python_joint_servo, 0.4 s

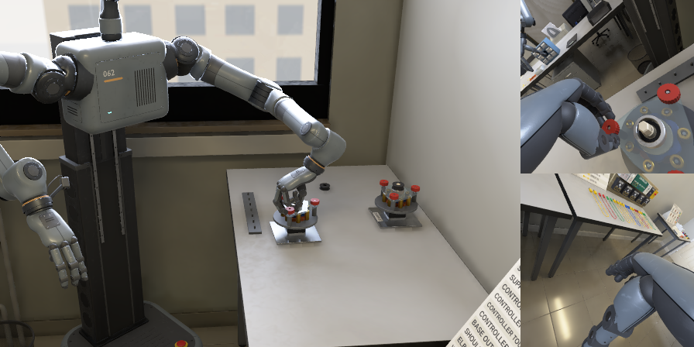R joints -13 117 -35 124 5 -14 104, 443 -406 157, 0 0 -100, 100 0 0, 96, tips 17 -13 122, 29 106 123, 6 107 125, -18 107 121. L joints 42 50 -41 79 101 -92 -96, 539 244 114, 1 -1 -100, 54 84 0, 19, tips 17 -27 123, 25 -64 125, 6 -63 124, -13 -42 57. Torso joints 740. Base. Camera 1541 -894 883, -64 65 -40, 71 71 1
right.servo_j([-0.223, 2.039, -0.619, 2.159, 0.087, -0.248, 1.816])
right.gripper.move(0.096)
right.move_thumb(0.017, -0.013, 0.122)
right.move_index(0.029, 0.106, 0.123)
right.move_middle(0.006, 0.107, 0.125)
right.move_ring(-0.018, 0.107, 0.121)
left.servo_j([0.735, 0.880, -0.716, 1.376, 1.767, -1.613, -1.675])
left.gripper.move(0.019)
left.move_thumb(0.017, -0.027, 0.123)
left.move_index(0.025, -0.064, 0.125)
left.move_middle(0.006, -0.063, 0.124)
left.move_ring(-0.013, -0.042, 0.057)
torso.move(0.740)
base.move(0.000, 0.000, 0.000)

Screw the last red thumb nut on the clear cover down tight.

right.servo_j([-0.217, 2.042, -0.626, 2.160, 0.078, -0.245, 1.826])
right.move_index(0.029, 0.106, 0.124)
left.servo_j([0.890, 0.782, -0.876, 1.243, 1.714, -1.842, -2.095])
left.gripper.move(0.005)
left.move_thumb(0.017, -0.031, 0.122)
left.move_index(0.025, -0.061, 0.124)
left.move_middle(0.006, -0.061, 0.124)
